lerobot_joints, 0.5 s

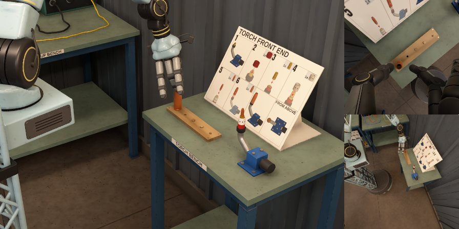R joints -34 40 -34 117 12 20 139, 677 -2 990, 17 -27 -95, -78 -63 4, 39, tips 0 -32 176, 30 124 157, 0 30 178, -30 125 157. Torso joints 618. Base. Camera -516 -1257 1880, 58 63 -51, 74 -68 1
{"j1.pos": -34.4, "j2.pos": 40.3, "j3.pos": -33.7, "j4.pos": 117.4, "j5.pos": 12.0, "j6.pos": 20.0, "j7.pos": 138.8, "grip.pos": 26, "thumb_x.pos": 0.0, "thumb_y.pos": -32.2, "thumb_z.pos": 175.8, "index_x.pos": 30.3, "index_y.pos": 124.4, "index_z.pos": 157.1, "middle_x.pos": 0.0, "middle_y.pos": 30.4, "middle_z.pos": 178.0, "ring_x.pos": -30.3, "ring_y.pos": 125.0, "ring_z.pos": 156.7, "t1.pos": 617.7, "forward.pos": 0.0, "left.pos": 0.0, "turn_left.pos": 0.0}

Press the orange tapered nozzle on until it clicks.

{"j1.pos": -34.7, "j2.pos": 41.8, "j3.pos": -32.7, "j4.pos": 118.2, "j5.pos": 12.0, "j6.pos": 16.2, "j7.pos": 137.7, "grip.pos": 26, "thumb_x.pos": 0.0, "thumb_y.pos": -31.9, "thumb_z.pos": 175.7, "index_x.pos": 30.3, "index_y.pos": 123.6, "index_z.pos": 158.0, "middle_x.pos": 0.0, "middle_y.pos": 30.9, "middle_z.pos": 177.7, "ring_x.pos": -30.3, "ring_y.pos": 125.6, "ring_z.pos": 156.5, "t1.pos": 617.7, "forward.pos": 0.0, "left.pos": 0.0, "turn_left.pos": 0.0}
